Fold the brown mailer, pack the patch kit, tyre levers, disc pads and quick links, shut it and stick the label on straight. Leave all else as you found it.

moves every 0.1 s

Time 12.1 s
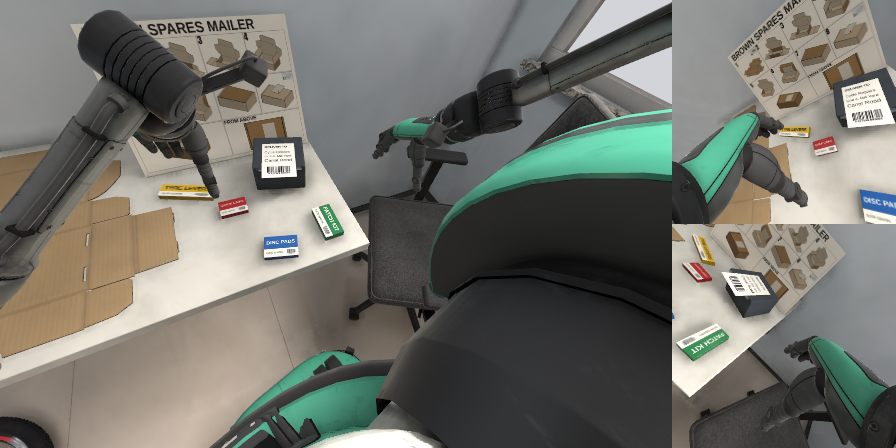C555 R541592350500600500439500580096t515488623i521606624m504606625r487607622l472604602e590481288 L450578328500600500561500420096t515512623i521394624m504394625r487393622l472396602e419567247 E462549

hold
E510500
E535499
E569499
E597498
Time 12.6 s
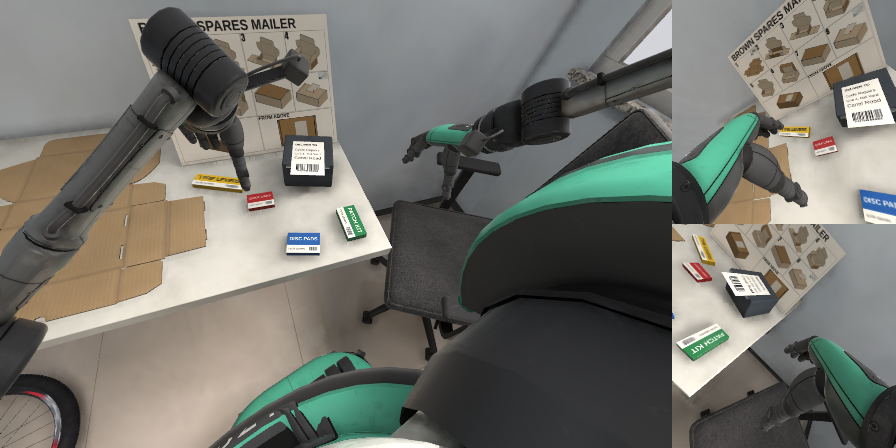C556 R560592342500600500453500588096t515488623i521606624m504606625r487607622l472604602e598481272 L467577335500600500547500412096t515512623i521394624m504394625r487393622l472396602e423567260 E471549

E608498
E598498
E569498
hold
hold
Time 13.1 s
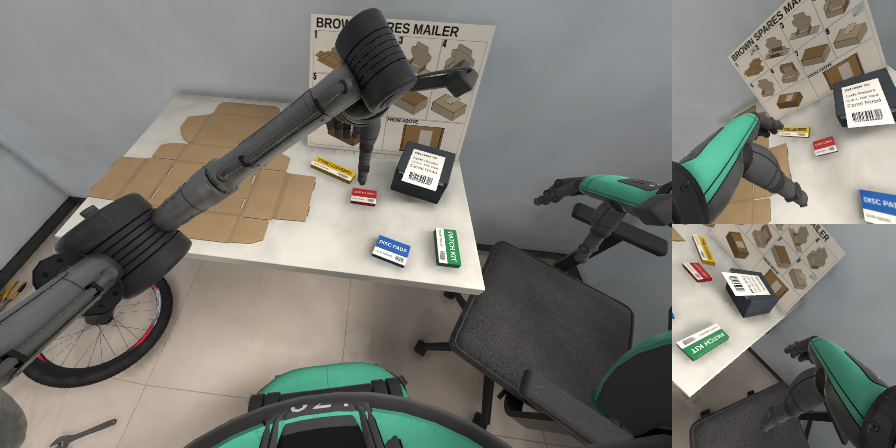C556 R599592308500600500492500600096t515488623i521606624m504606625r487607622l472604602e607480229 L511577338500600500508500400096t515512623i521394624m504394625r487393622l472396602e441566287 E494548

hold
hold
hold
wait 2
R500504500e500504501 L500504500e506512497
R500512500e499511502 L500513500e515531492
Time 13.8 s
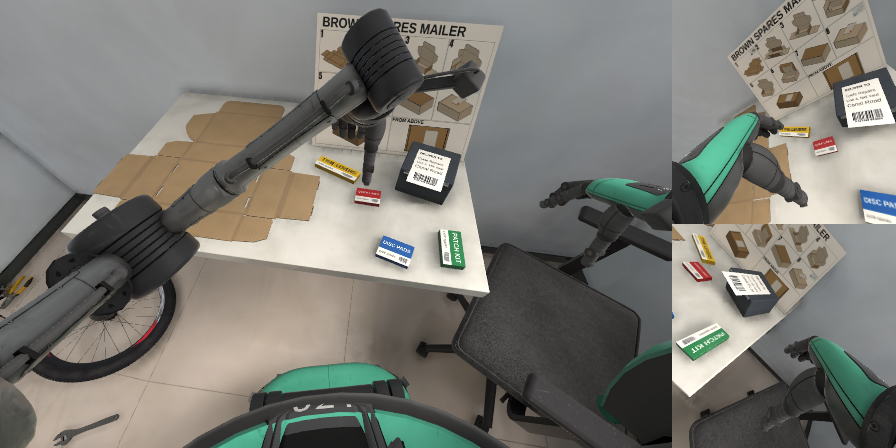C556 R600592307500600500493500600096t515488623i521606624m504606625r487607622l472604602e607480228 L512577338500600500507500400096t515512623i521394624m504394625r487393622l472396602e443567286 E495548

R500520500499500500500e497518503 L500521500499500500500e520545490
R500521501e495519502 L500522501e522546491
R500515501500500500500e494515500 L500515501e522538491
R500506499501500500500e495507498 L500505499501500500500e521525489
R500499498 L500498498e514511491
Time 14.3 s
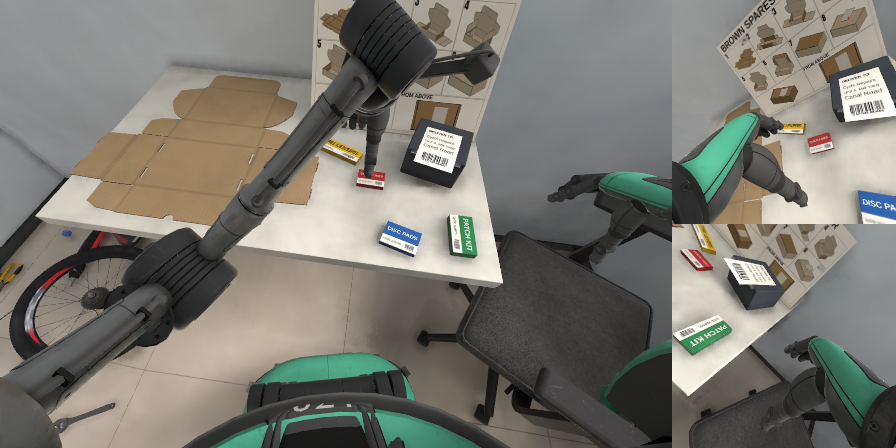C559 R601589302500600500493500600096t515488623i521606624m504606625r487607622l472604602e605478223 L513575333501600499507499400096t515512623i521394624m504394625r487393622l472396602e454577276 E495548

hold
hold
hold
hold
B500503499
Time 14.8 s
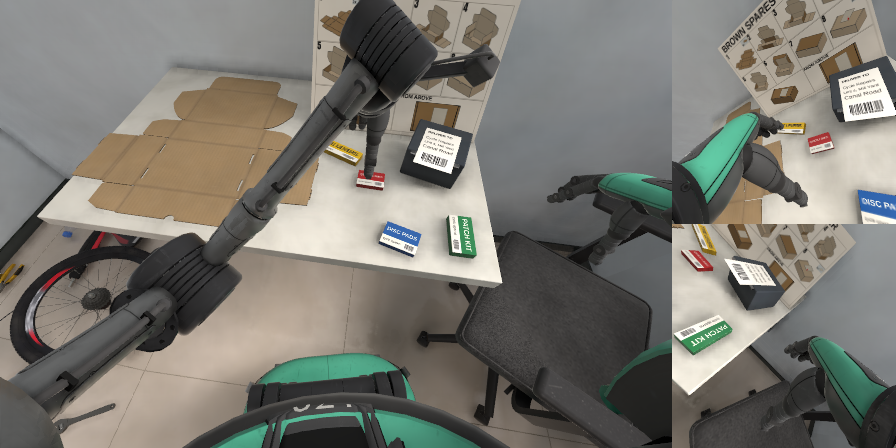C559 R601590302500600500493500600096t515488623i521606624m504606625r487607622l472604602e606478223 L513575333500600500507500400096t515512623i521394624m504394625r487393622l472396602e455578275 E495548

B499510497
B498519494
B497528491
B497536488
B496544485
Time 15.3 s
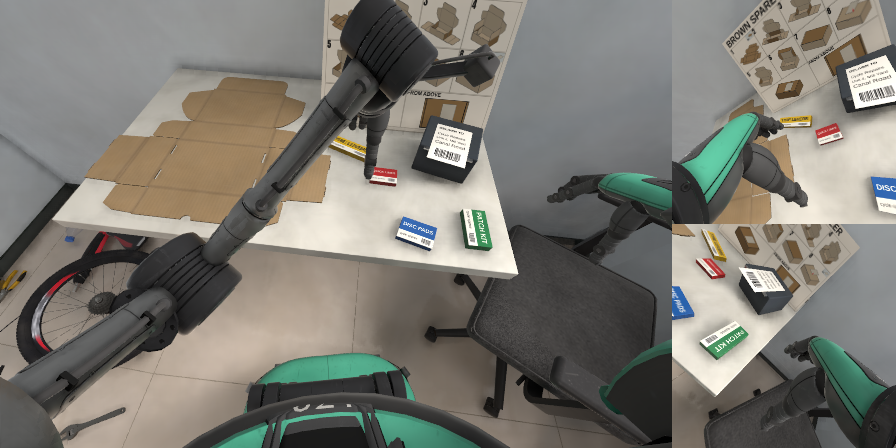C559 R601590302500600500493500600096t515488623i521606624m504606625r487607622l472604602e607478225 L513575334500600500507500400096t515512623i521394624m504394625r487393622l472396602e457578276 E495548

B496550483
B495555481
B495560480
B495563479
B495565478
